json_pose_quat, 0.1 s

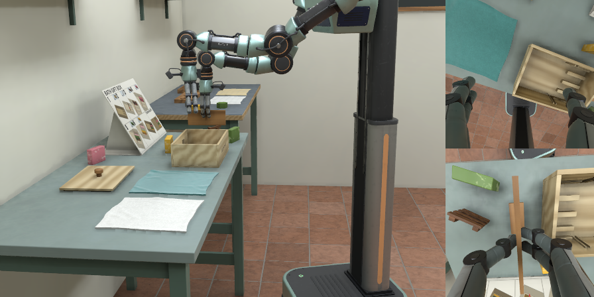R 520 -280 140, 1 0 -100, 29 96 0, 0, tips 0 -10 145, 12 7 146, -12 7 146. L 619 51 232, 0 0 -100, 0 -100 0, 126, tips 0 75 145, 12 -74 147, -12 -74 147. Base. Camera 802 2028 563, -14 -96 -24, -99 15 -2
{"right": {"position": [0.520, -0.280, 0.140], "rotation": [0.005, 0.146, 0.989, 0.001], "gripper": 0.000, "thumb": [0.000, -0.010, 0.145], "index": [0.012, 0.007, 0.146], "middle": [-0.012, 0.007, 0.146]}, "left": {"position": [0.619, 0.051, 0.232], "rotation": [0.001, -1.000, 0.000, 0.001], "gripper": 0.126, "thumb": [0.000, 0.075, 0.145], "index": [0.012, -0.074, 0.147], "middle": [-0.012, -0.074, 0.147]}, "base": [0.000, 0.000, 0.000]}

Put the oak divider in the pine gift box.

{"right": {"position": [0.526, -0.249, 0.156], "rotation": [0.002, 0.146, 0.989, 0.001], "thumb": [0.000, 0.007, 0.137], "index": [0.012, -0.005, 0.141], "middle": [-0.012, -0.005, 0.141]}}
